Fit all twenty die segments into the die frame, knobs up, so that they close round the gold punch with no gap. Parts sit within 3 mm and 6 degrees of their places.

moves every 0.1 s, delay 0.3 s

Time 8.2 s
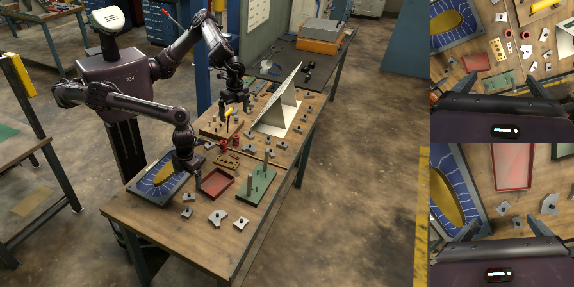C540 R466719448500600500577500436110e394630467 L514674502500600500581500558110e482599571

R497520500500500499460e503520498
R497509501500500499460
R497502500500501500463
hold
hold
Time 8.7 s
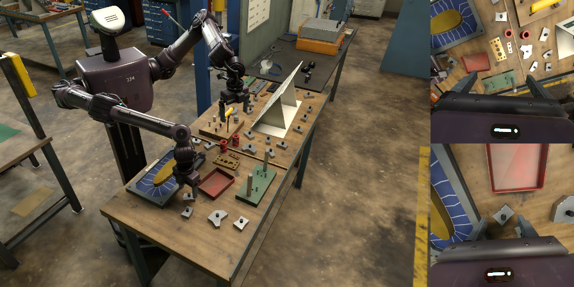C540 R465734447500600501577501436054e395640464 L514675502500600500581500558110e482599571

hold
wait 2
R497499501
hold
R498500501
R498505500
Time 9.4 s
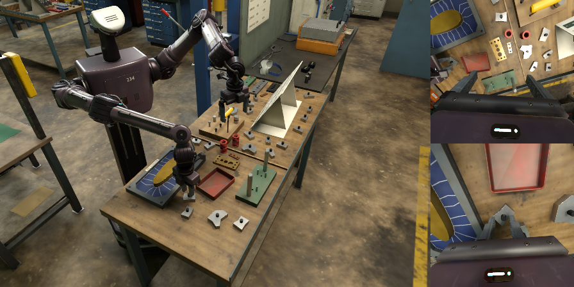C540 R465734447500600501577501436031e395640465 L514675502500600500581500558110e482599571

R498510499
R498510498
R498508498499500499500
R498505499
hold
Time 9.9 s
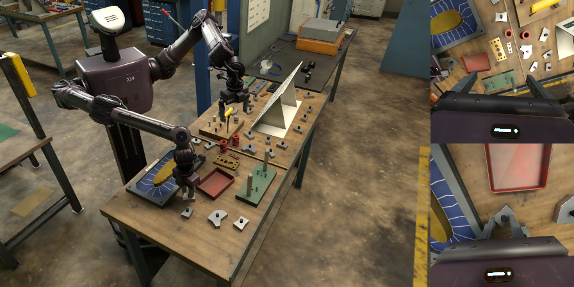C540 R465737447500600501577501436031e395643465 L514674502500600500581500558110e482599571

hold
hold
R498499501500500500468
hold
hold
hold
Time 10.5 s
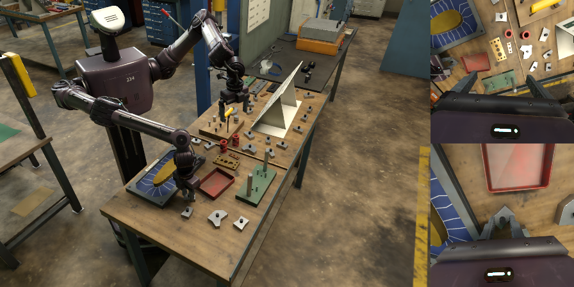C540 R465739446500600500577500436031e395643465 L514675502500600500581500558110e482599571

hold
hold
hold
hold
hold
hold
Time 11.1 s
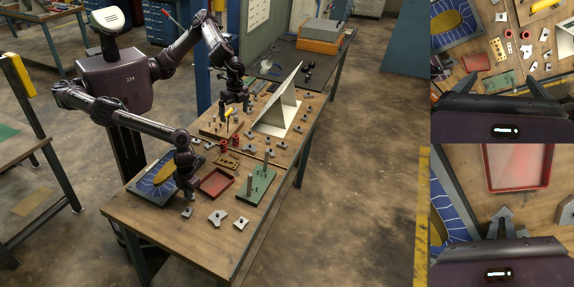C540 R465739446500600500577500436012e395643465 L514674502500600500581500558110e482599571

R498494500500505500500
R498487501500511500500
R499478500500518500500
R498472500500524500500
R498473503500527500500
R497480506500527500500
R496485508500527500500
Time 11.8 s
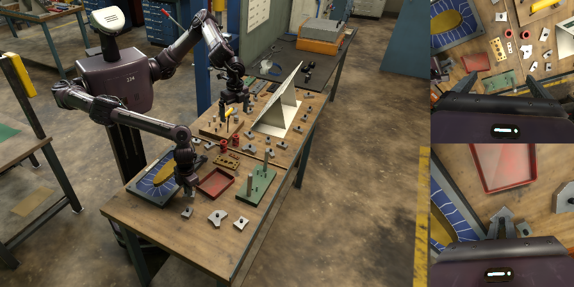C540 R466731446500600500557500418012e395640465 L514675502500600500581500558110e482599571

R495488508500526500500e499495500
R495491510500526500500e498492500
R494494512500527500500e498492500
R495496514500527500500e499494500
R495496515500527500500e499496501
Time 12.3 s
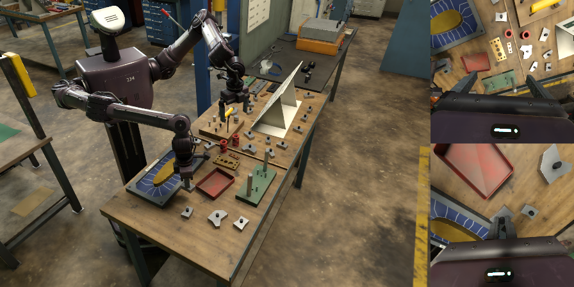C540 R465723450500600500509500400012e392636463 L514674502500600500581500558110e482599571

R495497515500527500500e499497501
R495497514500527500500e499497501
R496496514500527500500e500497501
R496498514500527500500e501498501
R496498514500527500500e501498502
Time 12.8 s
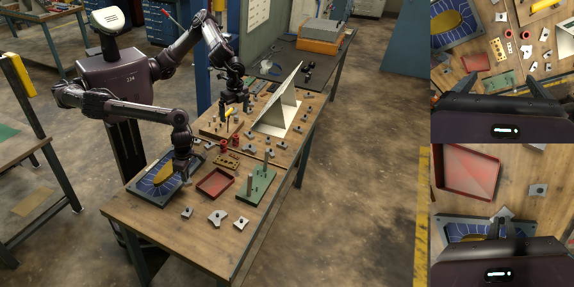C540 R463722457500600500458500409012e390633462 L514674502500600500581500558110e482599571

R497498514500527500500
R497498513500526500500e502499502
R496498512500527500500e501497502
R495498512500527500500e500497503
R495498513500527500500
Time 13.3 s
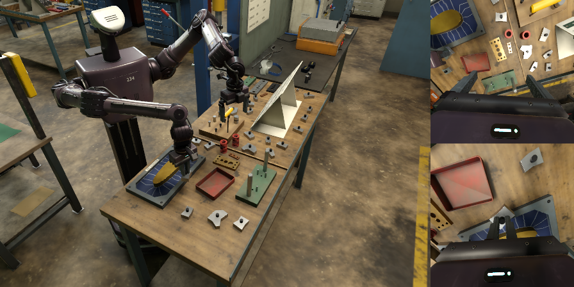C540 R462722465499600500418500442012e390631462 L514674502500600500581500558110e482599571

R496497513500527500500e501500501
R496498513500527500500e502496503
R496498514500526500500
R496498515500526500500e502500502
R496498514500527500500e502498503
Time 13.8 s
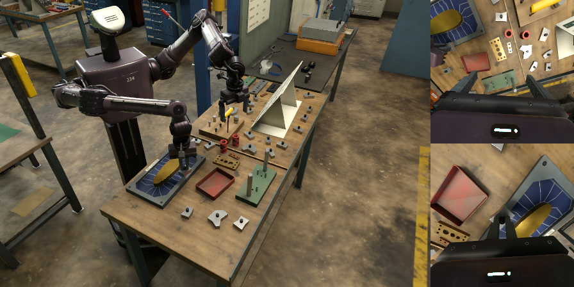C540 R460721472500600500400500491012e389630462 L514674502500600500581500558110e482599571

R495498513500527500500
R494497513500527500500e501498502
R494498513500527500500
R496499513500527500500e503500503
R496501514500527500500e504498505
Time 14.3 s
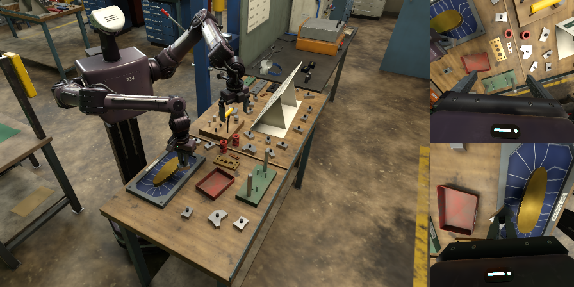C540 R459721479500600500409500541012e389629462 L514675502500600500581500558110e482599571

R496503514500527500500
R496506513500526500500
R497510509500522500500
R497512506500517500500
R498511504500512500500
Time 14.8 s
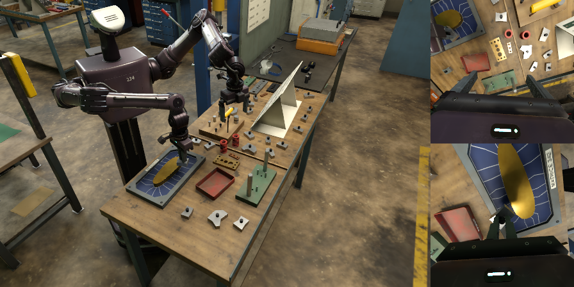C540 R457723487500600500442500581012e390631463 L514675502500600500581500558110e482599571

R498509502500507500500e503506502
R498505501500503500500
hold
hold
hold
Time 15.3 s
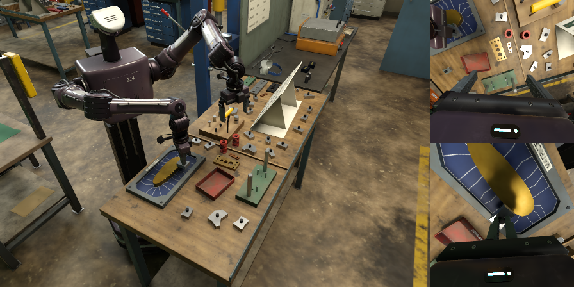C540 R457729488499600500459499591012e392635463 L514675502500600500581500558110e482599571

hold
hold
R498499500
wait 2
R500500501500501499500
R501501501
R501500501
R501499501499500500500
R499499501
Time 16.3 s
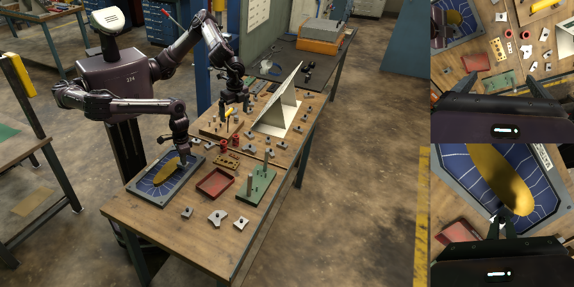C540 R457729489500600500460500592012e392636462 L514674502500600500581500558110e482599571

hold
hold
hold
hold
hold
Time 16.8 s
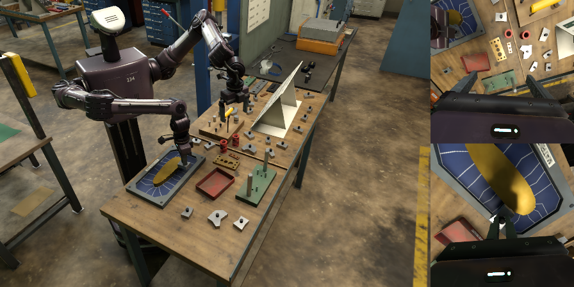C540 R458730489500600500460500592012e392636463 L514674502500600500581500558110e482599571

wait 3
R499499501
R500499501
R500500501
R500501501
R499502501
R499503501
R498503500
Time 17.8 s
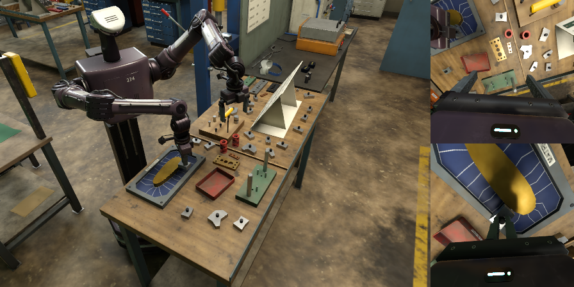C540 R459731489500600500460500592012e393636464 L514675502500600500581500558110e482599571

hold
hold
hold
hold
hold
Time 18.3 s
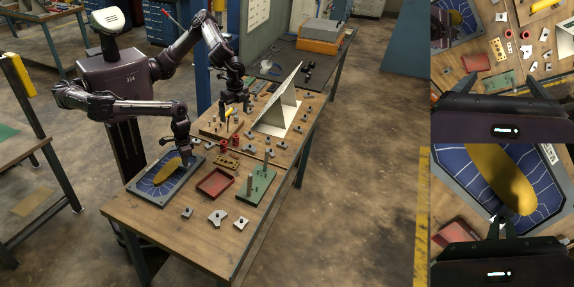C540 R458732489500600500460500592012e393637464 L514675502500600500581500558110e482599571

hold
hold
hold
hold
R499499501
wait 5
R497498501
hold
hold
R498499500
hold
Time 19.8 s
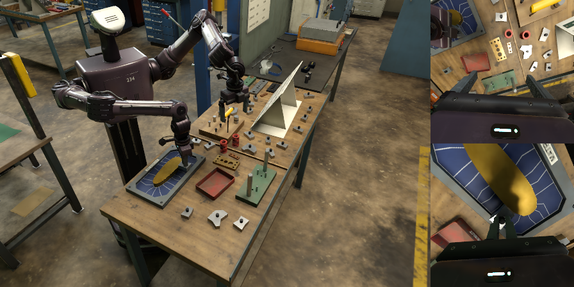C540 R458732489500600500460500592012e393637464 L514674502500600500581500558110e482599571

R498499501
R498499501
R498499501
R498499501
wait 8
R498500500
hold
R497501500
R497501500
R498498500
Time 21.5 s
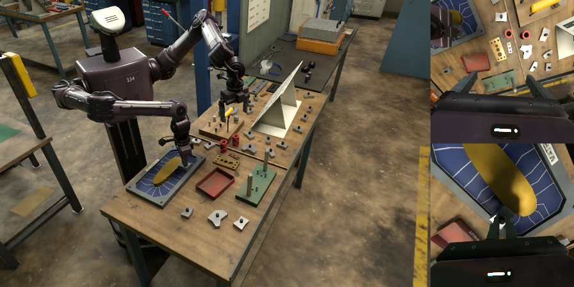C540 R458733489500600500460500592012e393638463 L514675502500600500581500558110e482599571

hold
hold
hold
hold
hold
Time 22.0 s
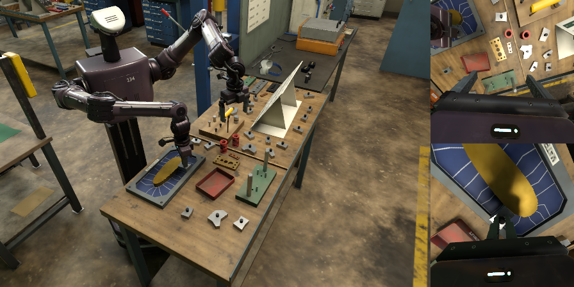C540 R458733489500600500460501592012e393638463 L514675502500600500581500558110e482599571

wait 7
R498499500
hold
R498500500
hold
hold
hold
R498499501
hold
hold
hold
R498499501
R498500500
R498501500
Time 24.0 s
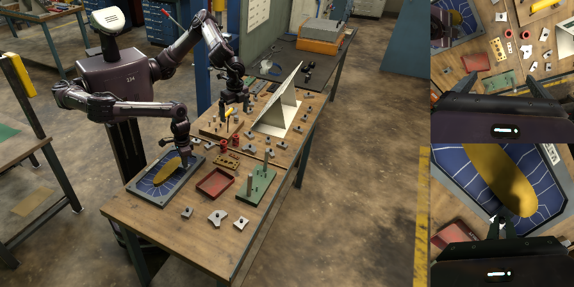C540 R458734489500600499460501592012e393638463 L514675502500600500581500558110e482599571

R498501500
R498501501
R498501501
R498501501
hold
R498500501
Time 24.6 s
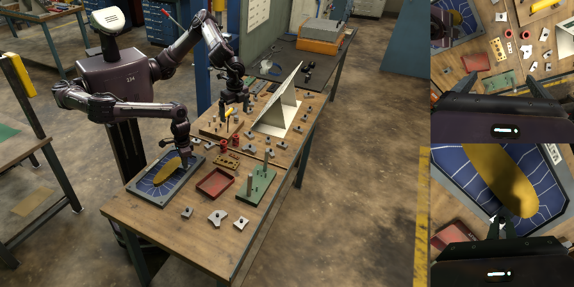C540 R458735489500600500460501592012e393639463 L514675502500600500581500558110e482599571

hold
hold
hold
hold
hold
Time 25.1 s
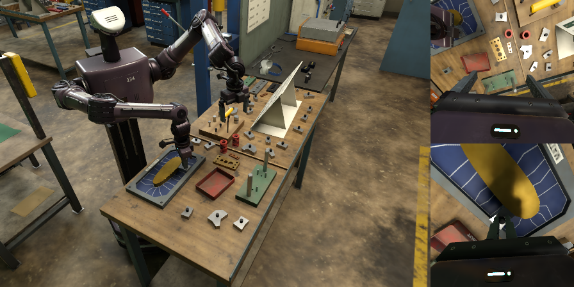C540 R458736489500600500460501592012e394640463 L514675502500600500581500558110e482599571

hold
hold
hold
hold
R498499499
hold
R497498499
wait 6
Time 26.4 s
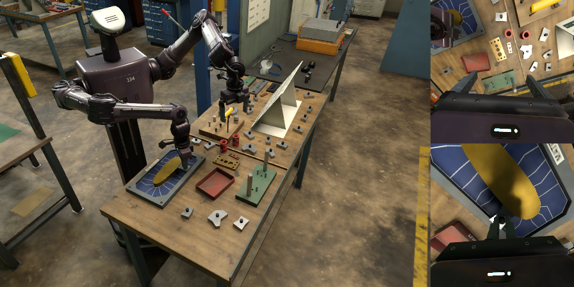C540 R458736489500600499460501592012e393640463 L514674502500600500581500558110e482599571

hold
hold
R498499501
hold
R499499501
hold
R499499501501500500500
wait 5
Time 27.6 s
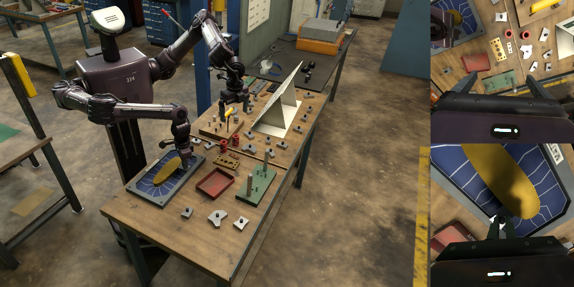C540 R458736489500600500460500592012e393640463 L514675502500600500581500558110e482599571

hold
hold
R499500500500500500515
R499500500500500500512
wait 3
R498500500
hold
hold
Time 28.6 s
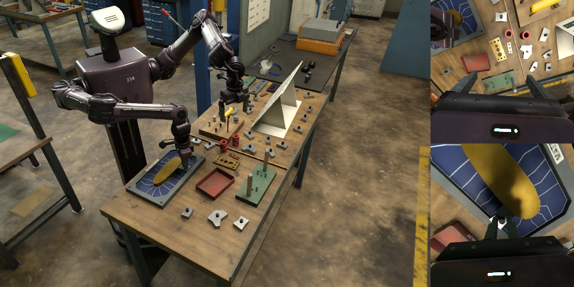C540 R458736489500600500460500592024e394640463 L514675502500600500581500558110e482599571

R498491501
R499480500
R500470492
R501466483500500499504e492473501
R502476469501500498500
R503490458501500498503
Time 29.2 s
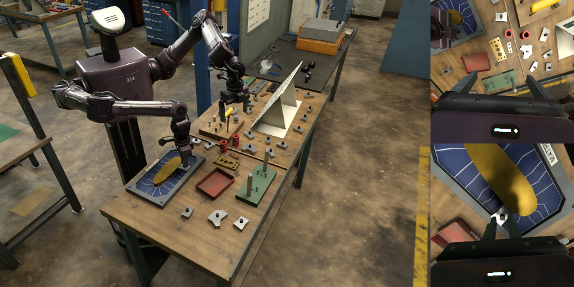C540 R458728488500600500460500592024e392636463 L514675502500600500581500558110e482599571

R504498453501500498500e494500494
R504499453501500498500
R504498454501500498500
R503499455501500498504
R503500455500500497500
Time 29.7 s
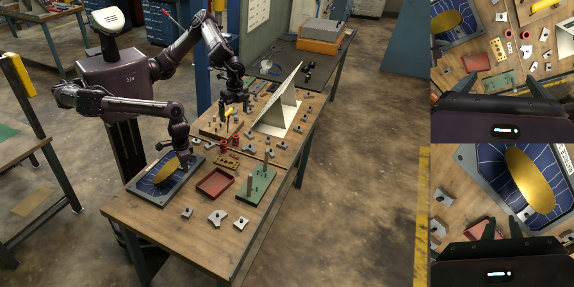C540 R461722465503600502460499592028e387630460 L514675502500600500581500558110e482599571

R504500455500501497500
R504501454
R504505455501500498500
R503516463
R501526473500500498500e515528509
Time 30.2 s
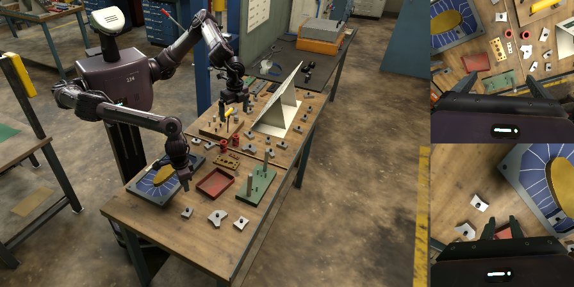C540 R464723439507600504461499592032e388635460 L514674502500600500581500558110e482599571

R500528487
R498525498
R498518502
R498511502
R498505502
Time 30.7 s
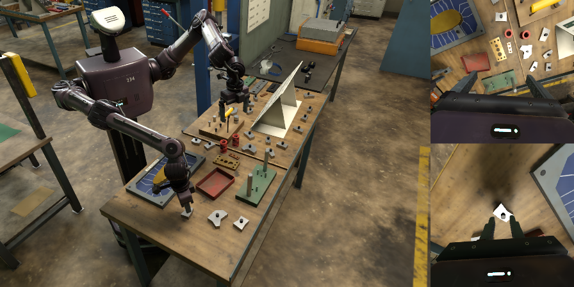C540 R466735427509599505460499592032e394647463 L514675502500600500581500558110e482599571

hold
hold
R497499501
hold
R497499501500500500468
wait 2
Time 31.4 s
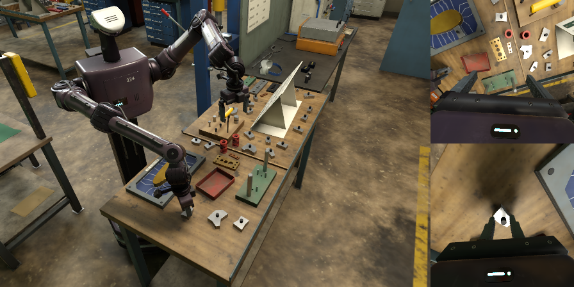C540 R467738427509599505460499592032e395649464 L514674502500600500581500558110e482599571

hold
hold
hold
hold
hold
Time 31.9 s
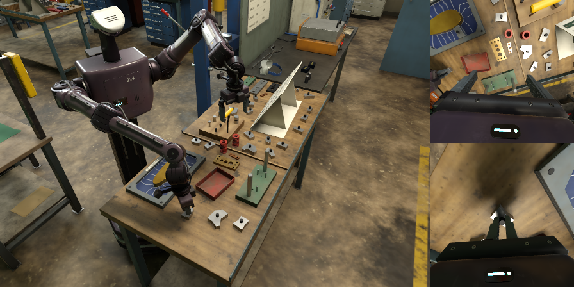C540 R467738427509599505460499592012e395649464 L514675502500600500581500558110e482599571

hold
hold
R496499502
R495499502
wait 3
R497489502500497499500
R497478502499494499500
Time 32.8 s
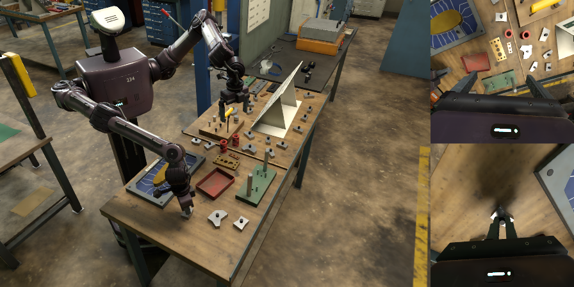C540 R466738427509599505460499592012e394649463 L514674502500600500581500558110e482599571

R496467505499490500500
R494463510499485500500
R493472517499483500500
R490486524499482501500
R490495528500482501500
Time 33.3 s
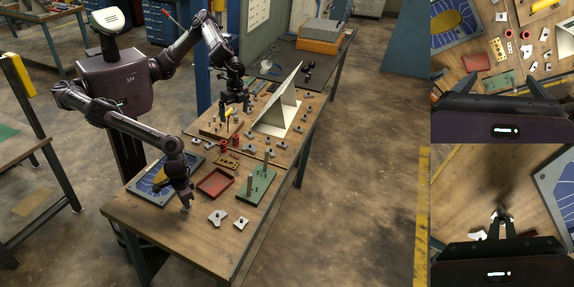C540 R466726429509599505446501584012e391638461 L514674502500600500581500558110e482599571

R490496528500482501500
R491497530500482501500
R492497531500482500500
R492498531500482500500e499489504
R492498528500482501500
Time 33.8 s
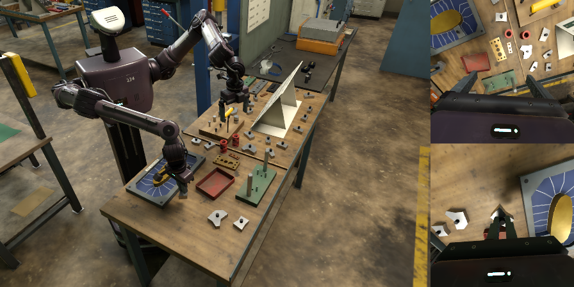C540 R461722443506600506421501561012e386629459 L514675502500600500581500558110e482599571

R492498528501482501500
R493498529501482500500
R493498528500482500500
R492497527500482500500
R492498529501482500500
